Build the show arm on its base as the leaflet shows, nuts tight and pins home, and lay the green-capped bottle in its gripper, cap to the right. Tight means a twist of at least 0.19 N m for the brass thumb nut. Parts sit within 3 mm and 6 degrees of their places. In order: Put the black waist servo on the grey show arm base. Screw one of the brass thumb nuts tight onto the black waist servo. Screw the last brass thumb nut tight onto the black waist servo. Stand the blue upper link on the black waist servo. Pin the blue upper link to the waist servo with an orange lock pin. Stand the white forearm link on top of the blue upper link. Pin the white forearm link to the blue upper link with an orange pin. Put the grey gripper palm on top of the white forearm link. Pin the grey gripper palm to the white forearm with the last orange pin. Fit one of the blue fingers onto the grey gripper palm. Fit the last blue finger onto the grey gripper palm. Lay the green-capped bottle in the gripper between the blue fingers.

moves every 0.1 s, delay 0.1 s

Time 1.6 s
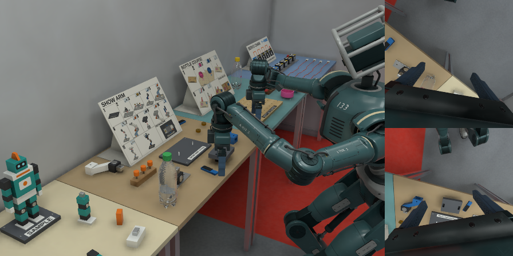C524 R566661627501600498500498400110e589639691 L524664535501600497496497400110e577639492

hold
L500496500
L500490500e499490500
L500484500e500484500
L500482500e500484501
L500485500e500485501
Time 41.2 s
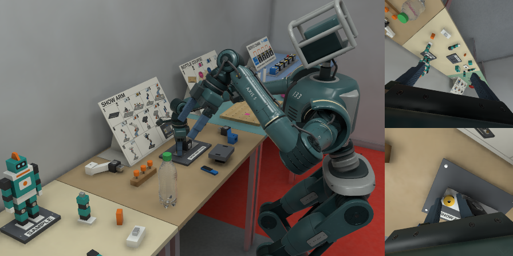C524 R484708640497600501471498596036e552649676 L495616504446583483525497403110e567617471

R500500500501445500500
R500500500501444500500
R499500500501444500500
R500500500501445499500
R500500500501444499500
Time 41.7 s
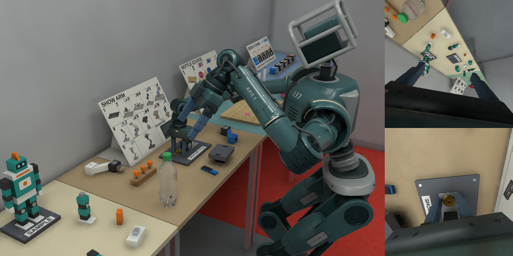C524 R484708639496600499404496526036e551647677 L495616504446583483525497403110e567617471

R500500500501444500500
R500500500501444500500
R500499500501445500500
R500499500501445500500
R500500500501445499500
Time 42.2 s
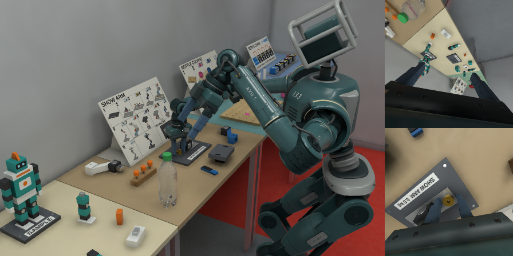C524 R486707639498600498435498424036e551645677 L495616504446583483525497403110e567617471

R500501500501444499500
R500500500501444500500
R500500500500448500500
R500500500500465500500
R500500500501483500464
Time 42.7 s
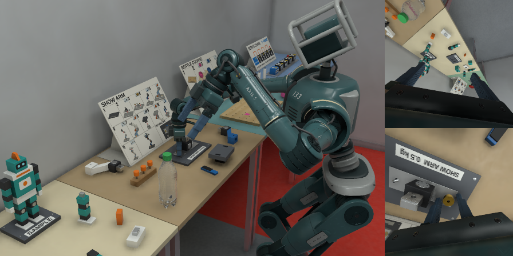C524 R487708640500600499519499402036e551644677 L495616504446583483525497403110e567617471

R500500500501494500500
hold
hold
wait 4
R500500499
hold
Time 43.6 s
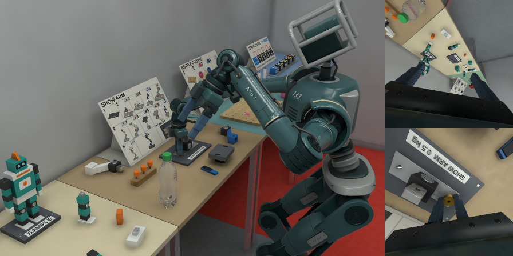C524 R487708640500600500534500406025e551644677 L495616504446583483525497403110e568617471

hold
R500500499499522500500
R500500499499545500500
R500500499499555500500e501506499
R500500498498555500500
R500500498498556501500
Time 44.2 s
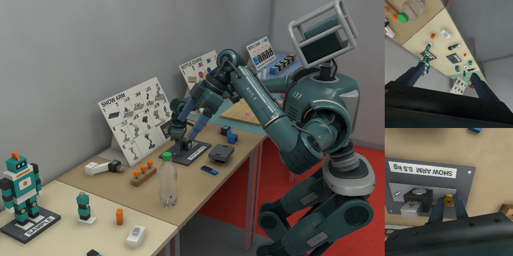C524 R486708639500600499473499404025e551645676 L495616504446583483525497403110e567617471

R500500498498556501500
R500500498498556501500
R500500498498555500500
R500500498498555501500
R500500498498556501500
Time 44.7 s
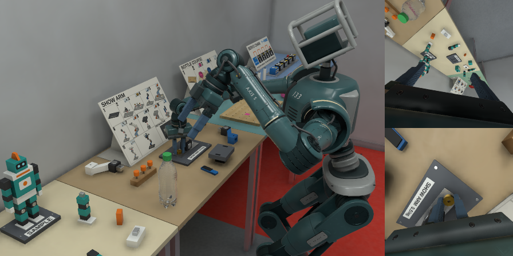C524 R485708639498600499402498482025e551647676 L495616504446583483525497403110e567617471

R500499498498556501500
R500499498499556501500
R500499498499556501500
R500499498499556501500
R500499498499556501500
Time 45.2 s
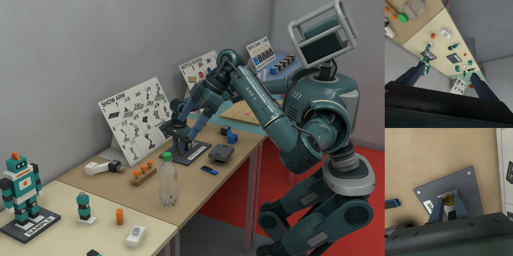C524 R484708640497600501426497568025e551648676 L495616504446583483525497403110e567617471

R500499498499555501500
R500499498499555501500
R500499498499555501500
R500499498498556501500
R500499498498556501500e500507498
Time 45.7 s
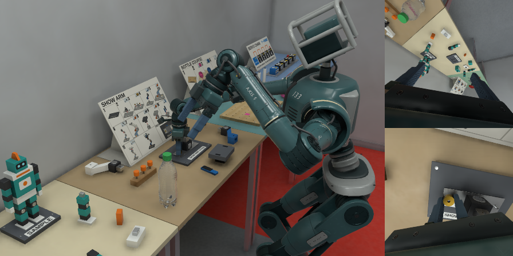C524 R484708641497600503519498598024e552649676 L495616504446583483525497403110e567617471

R500499499498555500500
R500499498498556500500
R500499499498556500500
R500499499499556501500
R500499499499555501500
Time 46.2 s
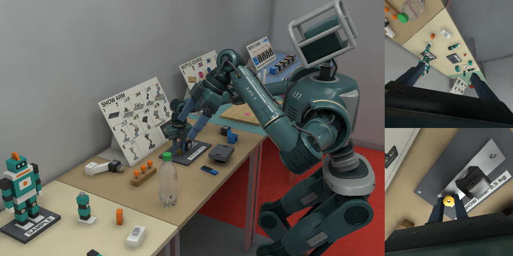C524 R485708642500600502594499535024e552652675 L495616504446583483525497403110e567617471

R500499499499555501500
R500499499498556500500
R500499500499552500500
R500499500499536500500
R501499500500518500515
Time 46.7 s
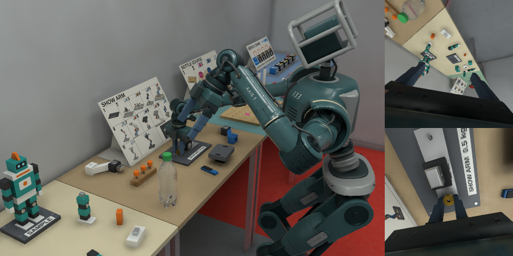C524 R486708641501600501582500443023e553654674 L495616504446583483525497403110e567617471

R501499500500506500513
hold
hold
R500501500500496500500
R500501500500477500500
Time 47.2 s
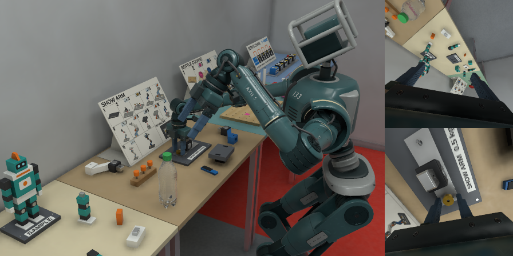C524 R487708641501600501577500436036e553655674 L495616504446583483525497403110e568617471

R500501500500457500500
R499500500501447500500
R500500500501445500500
R500500500501445500500
R500500501501444500500
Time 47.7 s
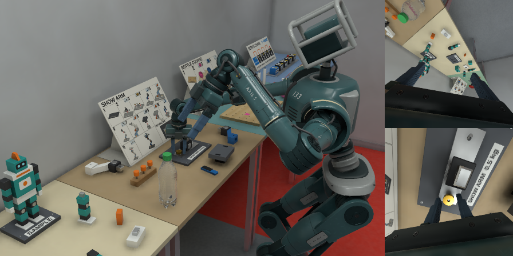C524 R486708641500600502599500512036e552653675 L495616504446583483525497403110e567617471

R500500500501444500500
R500500500501445500500
R500500500501445500500
R500499500500445500500
R500500500501444499500
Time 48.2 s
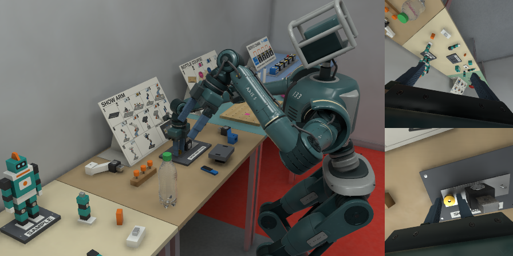C524 R484708641497600503541499591036e552650676 L495616504446583483525497403110e567617471

R500500500501444500500
R500500500501444500500
R500500501501445500500
R499500500501445500500
R500500500500445500500
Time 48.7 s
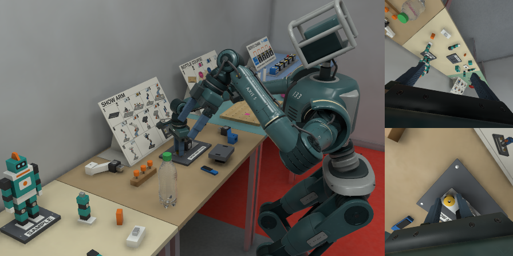C524 R484708639496600501436497577036e551648676 L495616504446583483525497403110e567617471

R500499500501444499500
R500500500501444500500
R500500499501444500500
R500500500501445500500
R500500500501445499500
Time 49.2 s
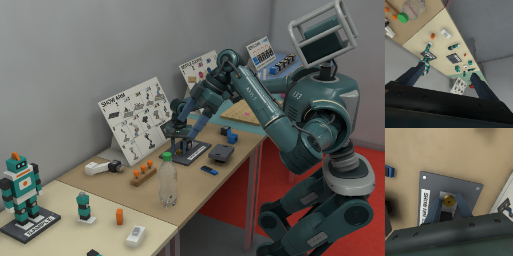C524 R485708638497600499400497496036e551647677 L495616504446583483525497403110e567617471

R500500500501444499500
R500500500501444500500
R500500500501445500500
R500500500501445500500
R500500500500445499500
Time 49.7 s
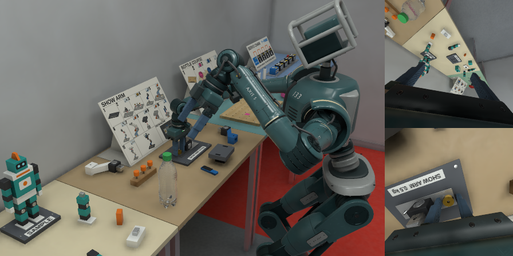C524 R486708639499600499451498413036e551645677 L495616504446583483525497403110e567617471

R500500500501445499500
R500500500501447500500
R500500500500464500500
R500499501500483500464
R500499500500494500500
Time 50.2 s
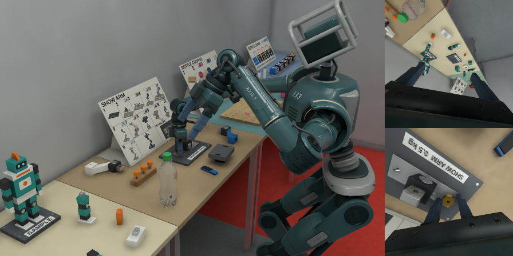C524 R487708640500600499533499406033e551644677 L495616504446583483525497403110e567617471

hold
hold
hold
hold
R500500499500523500500e501505499
R500500499499546500500
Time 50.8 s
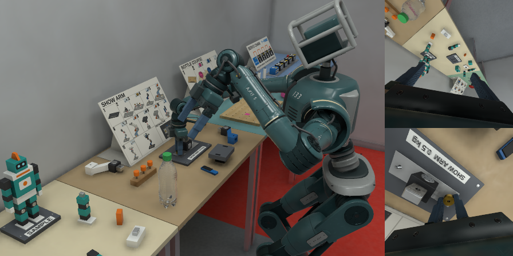C524 R487708640500600499531499405025e551644677 L495616504446583483525497403110e567617471

R500500499499555500500
R500501499499556500500
R500501498499555500500
R500501498498555501500
R500501498498556501500
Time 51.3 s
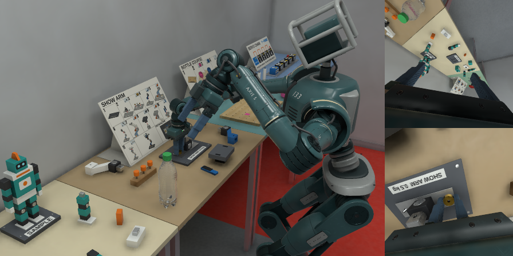C524 R486708639499600499437499422025e551646676 L495616504446583483525497403110e567617471

R500501498498556501500
R500500498498556501500
R500500498498556501500
R500500498498555501500
R500500498499555501500
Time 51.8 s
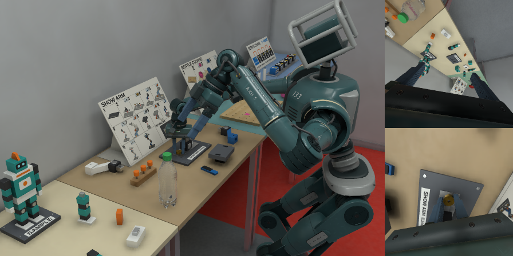C524 R484708639497600500401497513025e551647676 L495616504446583483525497403110e567617471

R500500498499555501500
R500500498499556501500
R500500498498555501500
R499500498498556501500
R500500499499556500500
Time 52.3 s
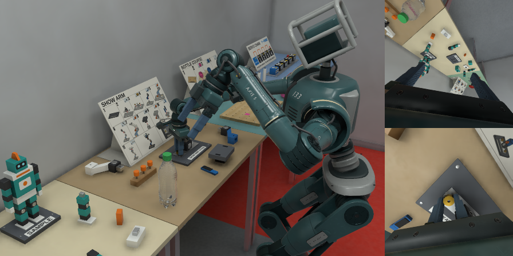C524 R484708640497600501459497591024e552649676 L495616504446583483525497403110e567617471

R500500499499556500500
R500500499499555501500
R500500498499555501500
R500500498498556500500
R500500498498556500500e501508497
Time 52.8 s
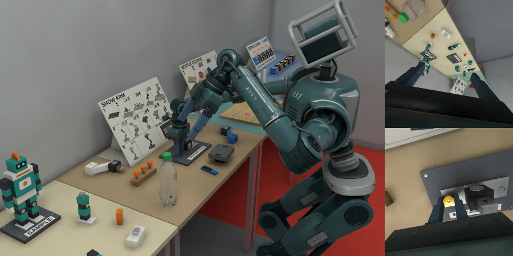C524 R484708642498600503564499577024e552651676 L495616504446583483525497403110e567617471

R500500499498556501500
R500500499498555501500
R499500499499556500500
R499500500499556500500
R500500500499555500500
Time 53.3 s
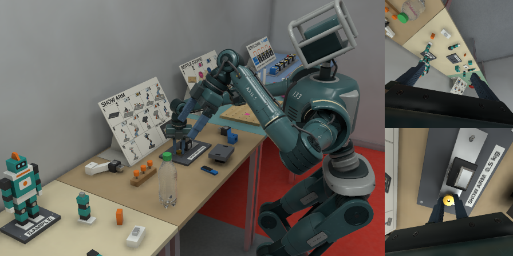C524 R486708641500600502600500495023e552653675 L495616504446583483525497403110e567617471

R500500500499552501500
R500500500499536501500
R501500500499517500514
R501499500500506500513
hold
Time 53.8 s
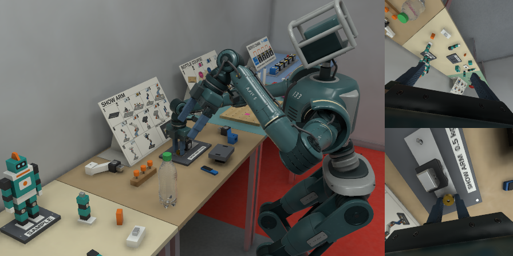C524 R487708641501600500577499436033e553655674 L495616504446583483525497403110e567617471

hold
R500501500500496500500
R500501500500478500500
R500500500500459500500
R499499500500449500500
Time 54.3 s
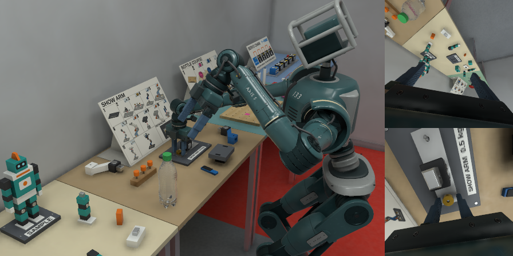C524 R487708641501600501588500453036e553655674 L495616504446583483525497403110e567617471

R500500500501447500500
R500500500501447500500
R500500500501447500500
R500500500501447500500
R500500501501447500500
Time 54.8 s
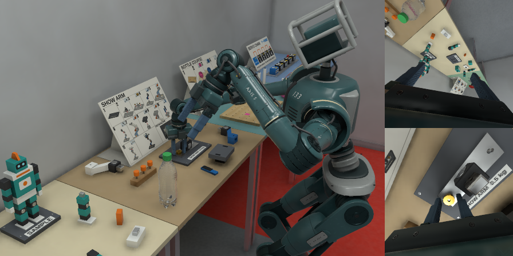C524 R485708641499600502589500546036e552652675 L495616504446583483525497403110e567617471

R500500500501447500500
R500500500501447500500
R500500500501447500500
R500500500500447499500
R500500500501447499500
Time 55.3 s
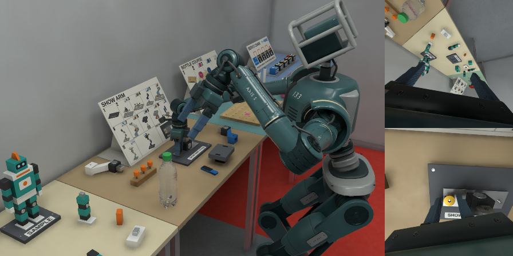C524 R484708641497600502512498599036e552650676 L495616504446583483525497403110e567617471

R500500500501447500500
R500500500500447500500
R500500500500447500500
R500500500501448500500
R500500500501448500500
